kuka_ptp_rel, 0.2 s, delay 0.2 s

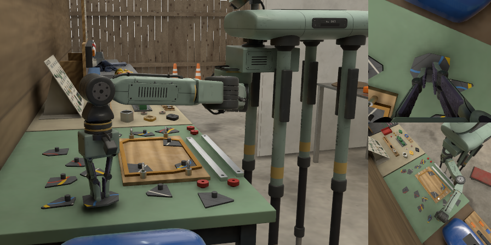R joints -73 101 91 56 -100 -95 86, 698 463 38, 1 0 -100, 94 35 1, 12. Torso joints 618. Base. Camera 691 1445 428, -19 -96 -22, -98 20 0

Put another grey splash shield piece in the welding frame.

PTP_REL {A1 -6.71, A2 2.64, A3 -1.73, A4 12.89, A5 -3.47, A6 0.34, A7 -19.74}
GRIP(0.5)
